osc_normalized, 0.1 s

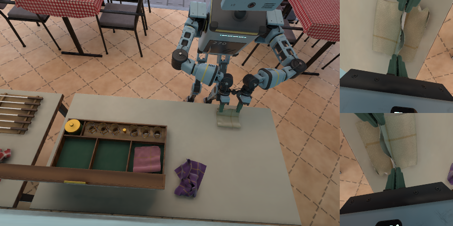R 593 -42 48, 42 7 -90, 91 0 42, 2. L 584 72 47, 42 -7 -91, -91 0 -42, 2. Base. Camera 1213 -401 1022, -50 2 -86, -6 100 6

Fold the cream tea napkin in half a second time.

[0.033, 0.000, 0.040, 0.000, 0.006, 0.001, 1.00, 0.031, -0.001, 0.041, 0.000, 0.006, 0.000, 0.90, 0.000, 0.000, 0.000]
